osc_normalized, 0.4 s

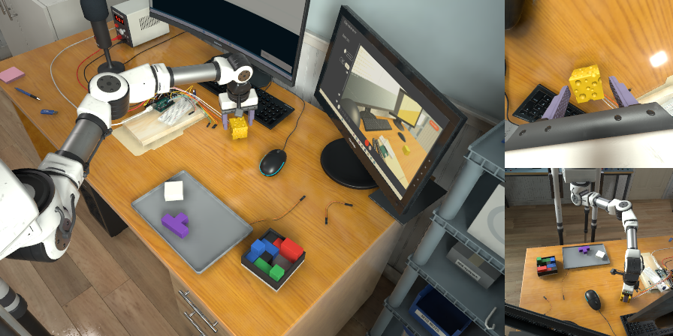R 905 118 800, 7 10 -99, -85 52 0, 72. Base. Camera 183 -597 1661, 51 46 -73, 68 -73 2

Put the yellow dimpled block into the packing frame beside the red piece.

[0.000, 0.000, 0.000, 0.000, 0.000, 0.000, 0.32, 0.000, 0.000, 0.000]
